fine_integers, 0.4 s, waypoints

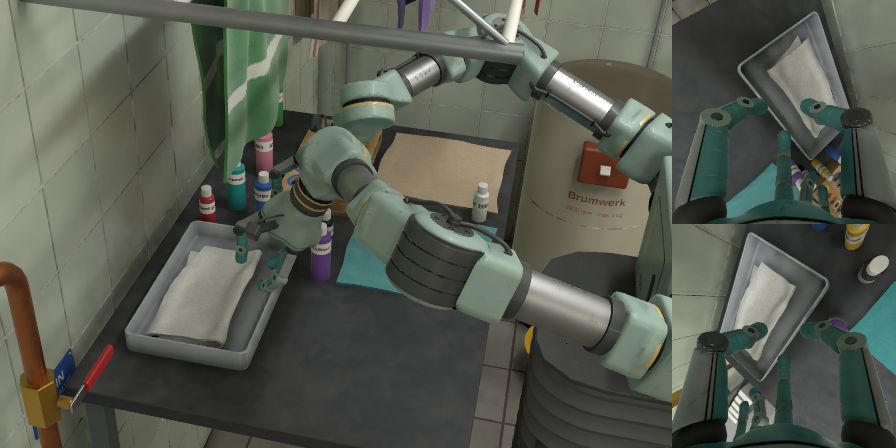R 657 -111 157, 48 0 -87, -87 1 -48, 44, tips 0 -30 147, 26 15 147, -26 15 147. L 664 47 153, 48 0 -88, 88 -1 48, 44, tips 0 30 146, 26 -15 146, -26 -15 146. Base. Camera 313 1123 1027, 18 -80 -57, -97 -23 3
65663,-11057,15729,-19282,19490,-5035,4371,0,-3003,14704,2597,1495,14675,-2564,1473,14674,66407,4674,15288,19470,19326,4964,4355,0,3011,14639,2573,-1496,14647,-2556,-1464,14613,0,0,0

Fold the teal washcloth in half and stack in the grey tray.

52600,-20348,14437,-21384,21585,-1568,4893,0,-3247,14704,2754,1573,14673,-2811,1599,14675,52653,-4724,14619,21504,21403,1459,4878,0,3255,14639,2817,-1620,14649,-2893,-1639,14618,-6,-6,1
